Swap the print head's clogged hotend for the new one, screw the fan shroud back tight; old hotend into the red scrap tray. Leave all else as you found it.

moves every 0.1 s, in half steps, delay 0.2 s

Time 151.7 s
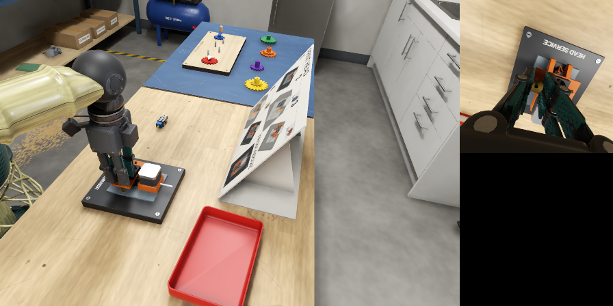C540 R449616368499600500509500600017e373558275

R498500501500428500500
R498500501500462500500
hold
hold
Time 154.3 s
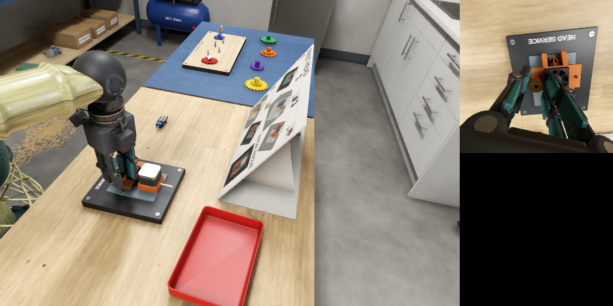C540 R449616368499600501563500578028e371552276

R498498501500590500500
R500500500500590500500
R500500500500590500500
R501500502500588500500
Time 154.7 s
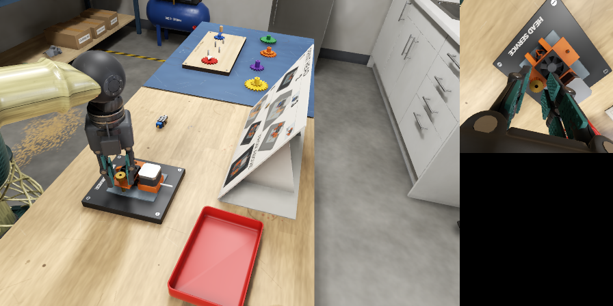C540 R449616368500600501598500519028e368544279

R499498503500588500500
R500498500500590500500
R500498500500590500500
R500500500500584500500
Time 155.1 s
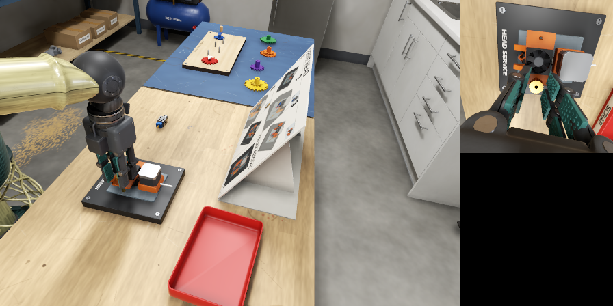C540 R449616368500600501588500453028e365535284

R500500500500550500500
R500500500500516500500
hold
hold
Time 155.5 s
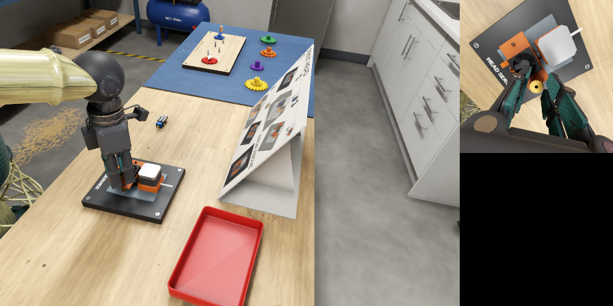C540 R449616368500600501549501413028e363528289

R499498503
hold
hold
R500500500500500500472
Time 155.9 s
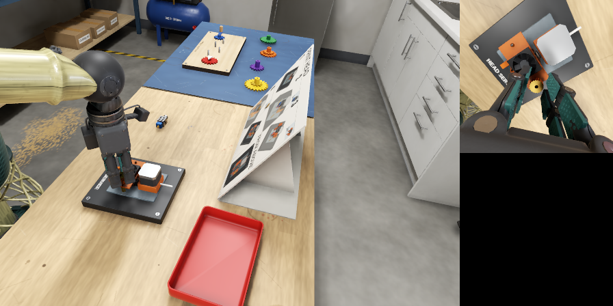C540 R449616368500600501548501412028e363528289

hold
hold
hold
hold
hold
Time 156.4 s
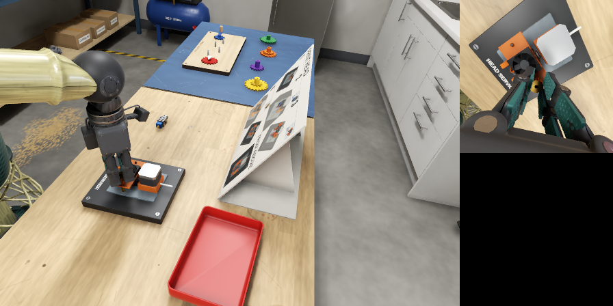C540 R449616368500600501548500412017e363528289

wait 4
R501500502500480500500
R501500502500446500500
R500498500500422500500
R500498500502414499500
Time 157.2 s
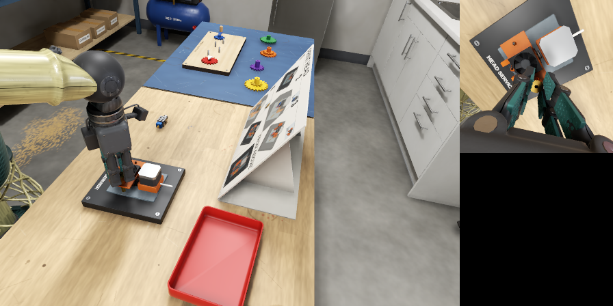C540 R449616368500600501558500419017e363528289

R500498500502414499500
R500498500502414499500
R500498500502414499500
R500498500502414499500
